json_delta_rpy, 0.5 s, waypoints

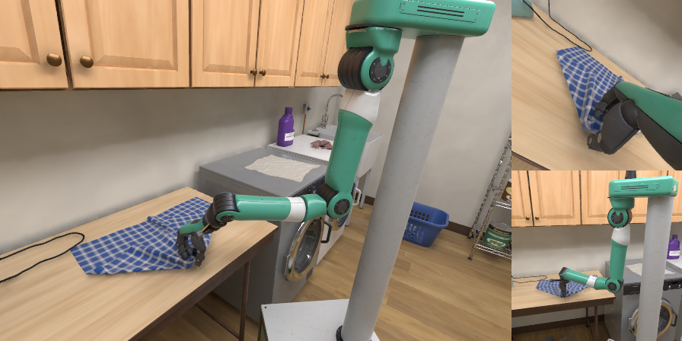R 568 -10 775, 0 -2 -100, 71 -71 1, 40, tips 22 28 154, 30 88 155, 5 89 155. Camera 517 780 1393, -17 -92 -35, -99 15 8

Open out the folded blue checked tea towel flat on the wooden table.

{"arm": {"position": {"x": 4.6, "y": -1.6, "z": 52.1}, "thumb": {"thumb_x": 0.0, "thumb_y": -0.6, "thumb_z": 0.1}, "index": {"index_x": 0.0, "index_y": -0.2, "index_z": 0.0}, "middle": {"middle_x": 0.0, "middle_y": 0.1, "middle_z": 0.0}}}
